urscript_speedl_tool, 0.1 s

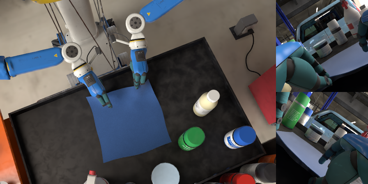R -106 1074 271, 37 84 -39, 35 -52 -78, 21, tips 15 22 124, 16 72 125, 6 43 74. L 3 1050 329, -6 85 -53, -30 49 82, 0, tips 15 -38 125, 17 -52 126, 6 -45 62. Base. Camera 2013, 1 96 28, 100 -1 0

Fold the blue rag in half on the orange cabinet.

speedl(in_tool([-0.074, -0.018, -0.026, -0.01, -0.13, -0.01]), a=5) # right
rq_move(189) # right
set_thumb([0.000, 0.000, 0.000]) # right
set_index([0.000, 0.000, 0.000]) # right
set_middle([0.000, 0.000, 0.000]) # right
speedl(in_tool([0.000, 0.000, 0.000, 0.00, 0.00, 0.00]), a=5) # left
rq_move(255) # left
set_thumb([0.000, 0.000, 0.000]) # left
set_index([0.000, 0.000, 0.000]) # left
set_middle([0.000, 0.000, 0.000]) # left
set_base([0.000, 0.000, 0.00])
